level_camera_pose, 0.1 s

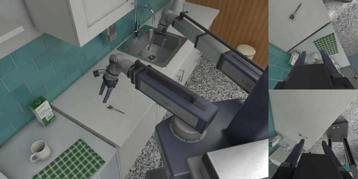R 134 806 1089, -30 89 -35, 95 25 -19, 61. L -168 812 686, -37 91 -17, 44 1 -90, 51. Camera 1123, 0 74 67, 100 0 0
R534701522470589465595525481061 L458703422463591483544501410051

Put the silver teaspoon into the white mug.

R531700520468587464594525476057 L461702428460590485528497404051
